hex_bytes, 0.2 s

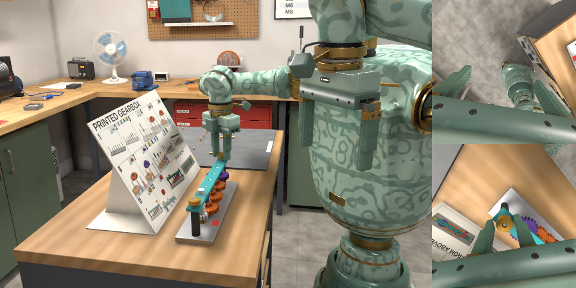R 6 383 1069, 0 100 0, 67 0 -74, 35. L 171 195 554, 0 100 0, -47 0 88, 110. Base. Camera 490, -1 31 95, 100 3 0

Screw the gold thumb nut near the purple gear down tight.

8068048037F680B2A5AE5800800800800800800000800800800
